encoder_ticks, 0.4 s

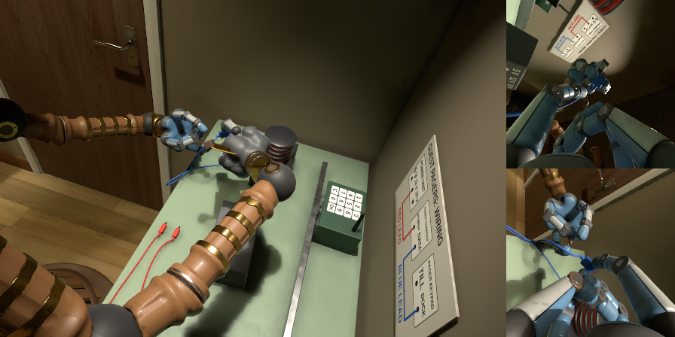R joints 57 37 -81 89 102 -62 -2, 681 -27 214, 10 94 -33, 96 0 29, 0, tips 0 36 115, 16 1 180, 0 -7 139, -17 0 181. L joints -33 8 44 67 111 -87 151, 638 25 180, 31 -86 42, 91 39 12, 0, tips 0 -35 115, 22 0 179, 0 7 140, -23 0 179. Torso joints 510. Base. Camera 317 -643 832, 42 55 -72, 86 -49 13
2695,2466,1123,3061,3203,1344,2028,0,0,36,115,16,1,180,0,-7,139,-17,0,181,1667,2133,2544,2812,3317,1055,3771,0,0,-35,115,22,0,179,0,7,140,-23,0,179,510,0,0,2048

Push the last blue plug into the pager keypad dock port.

2696,2466,1123,3062,3202,1344,2029,0,0,35,121,9,1,176,0,-14,130,-10,0,177,1643,2174,2577,2806,3268,1045,3791,0,0,-34,119,22,0,179,0,14,130,-23,0,178,510,0,0,2048
